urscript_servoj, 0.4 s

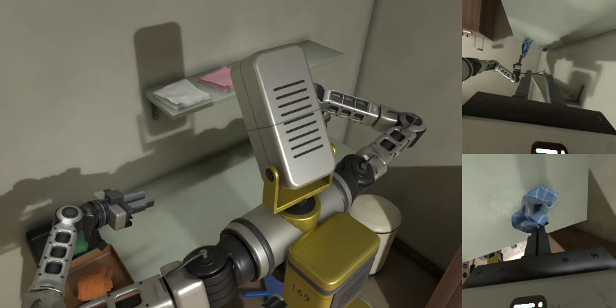R joints 117 90 -101 126 -98 110 34, 319 -431 180, 7 -30 -95, -5 -95 30, 2. L joints 75 78 -78 111 155 -54 -78, 398 173 220, 9 -95 -31, 100 9 0, 30. Torso joints 323. Base. Camera -303 468 917, 61 -52 -60, -65 -76 0
servoj([2.0379, 1.5739, -1.7618, 2.1963, -1.7109, 1.9125, 0.5995]) # right
rq_move(250) # right
servoj([1.3105, 1.3678, -1.3552, 1.9458, 2.7014, -0.9389, -1.3561]) # left
rq_move(186) # left
set_torso([0.323])
set_base([0.000, 0.000, 0.0000])

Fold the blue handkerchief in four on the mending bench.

servoj([2.1378, 1.3570, -1.7804, 2.1866, -1.5184, 1.9626, 0.9081]) # right
rq_move(243) # right
servoj([1.3103, 1.3681, -1.3553, 1.9456, 2.7019, -0.9391, -1.3570]) # left
